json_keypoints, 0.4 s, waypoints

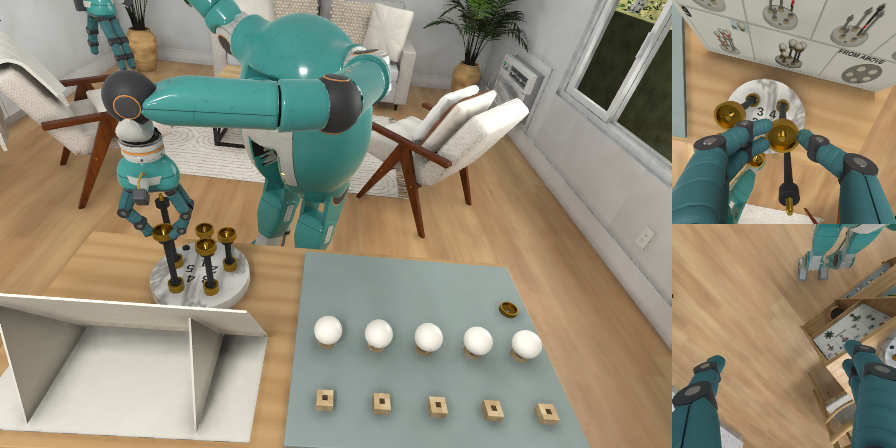R 353 -305 325, 0 0 -100, 0 100 0, 126, tips 0 -75 146, 12 74 147, -12 74 147. L 570 189 188, 0 0 -100, 73 -69 0, 27, tips 0 23 145, 12 -21 146, -12 -23 146. Base. Camera 833 721 646, -66 -43 -62, -60 79 10
{"right": {"points": [352.6, -304.7, 445.4, 352.8, -377.6, 325.3, 353.0, -231.5, 325.5], "thumb": [0.0, -74.9, 145.6], "index": [11.5, 73.7, 146.7], "middle": [-11.5, 73.7, 146.7]}, "left": {"points": [569.7, 189.1, 307.8, 587.0, 172.5, 187.9, 552.5, 205.0, 187.8], "thumb": [0.0, 22.8, 145.1], "index": [11.5, -20.7, 145.8], "middle": [-11.5, -22.8, 146.0]}, "base": [0.0, 0.0, 0.000]}

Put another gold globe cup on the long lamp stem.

{"right": {"points": [352.5, -304.8, 445.4, 352.8, -377.6, 325.3, 352.9, -231.5, 325.6]}, "left": {"points": [569.5, 189.2, 310.1, 588.9, 170.6, 190.2, 550.3, 207.1, 190.0], "thumb": [0.0, 26.6, 145.3], "index": [11.5, -24.2, 146.0], "middle": [-11.5, -26.2, 146.0]}}
